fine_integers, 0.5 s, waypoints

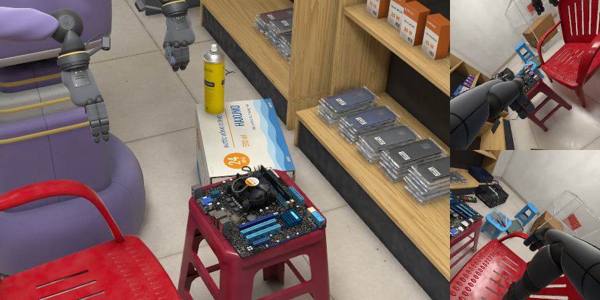R 570 54 719, 0 0 -100, 100 0 0, 83, tips 17 -11 104, 26 92 107, 7 92 107. L 313 325 661, 0 0 -100, -100 0 0, 0, tips 45 -85 67, 26 -48 109, 7 -48 109. Camera 1852 -184 1602, -74 31 -60, 38 92 0
56977,5380,71890,22222,22205,-46,8260,1667,-1074,10425,2632,9174,10657,718,9174,10657,31331,32496,66102,22207,-22189,-13,0,4483,-8472,6690,2632,-4778,10892,718,-4778,10892

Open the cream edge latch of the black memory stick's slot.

56978,5377,71891,22221,22202,-28,8260,1667,-1074,10425,2632,9174,10657,718,9174,10657,34779,34410,66809,23811,-21225,-44,53,4381,-8470,6674,2632,-4129,10721,718,-4129,10721
